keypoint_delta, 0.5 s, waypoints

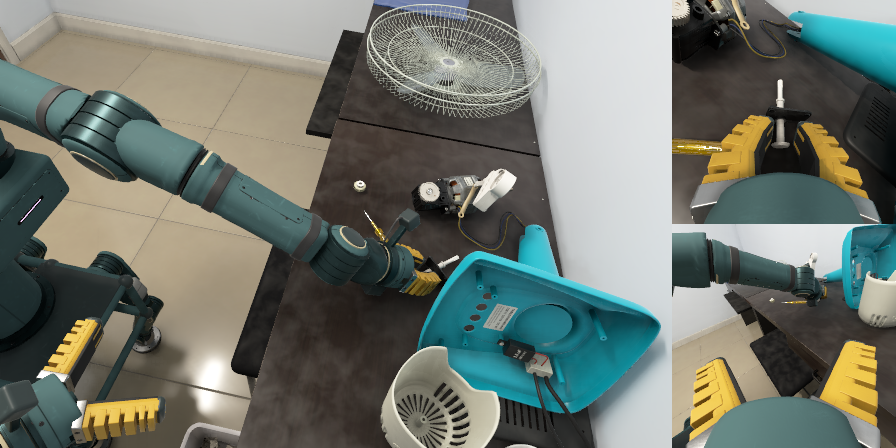R -194 474 156, 64 25 72, 74 3 -67, 87. L 198 596 369, 79 56 24, 39 -16 -91, 25. Camera 1375, 6 79 61, 100 -8 0

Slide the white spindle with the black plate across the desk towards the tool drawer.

R500500500 L499509497497501507499500498
